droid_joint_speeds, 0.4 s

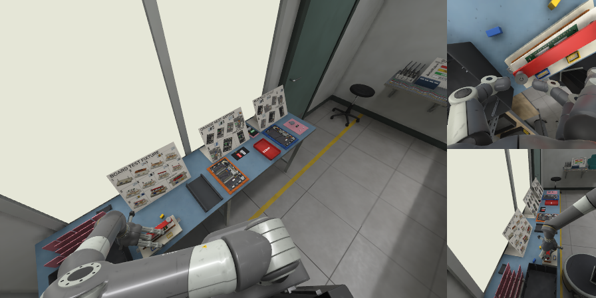R joints -92 74 -41 91 55 51 109, 327 499 106, 0 0 -100, -25 -97 0, 39, tips 0 -32 158, 30 124 157, 0 30 160, -30 125 157. Torso joints 997. Base. Camera 14 134 1063, 62 -19 -76, -29 -96 0

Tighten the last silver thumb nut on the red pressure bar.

[0.03, 0.06, 0.04, -0.05, 0.04, -0.04, 0.00, 0.74, 0.000, 0.000, 0.000, 0.000, 0.000, 0.000, 0.000, 0.000, 0.000, 0.000, 0.000, 0.000, 0.000, 0.000, 0.000, 0.000]
